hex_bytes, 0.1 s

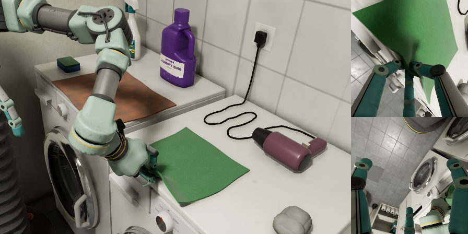R -339 356 546, 0 100 0, 77 0 64, 142, tips 0 -82 147, 71 41 147, -71 41 147. L -22 557 656, 48 77 43, 58 -64 51, 4, tips 0 8 146, 9 -6 146, -9 -6 146. Camera 1437, 4 51 86, 100 -7 0

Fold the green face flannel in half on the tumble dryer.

80080080080080080000080080080080080080080080080080181C7F18E97FA7FDFFF800800800800800800800800800
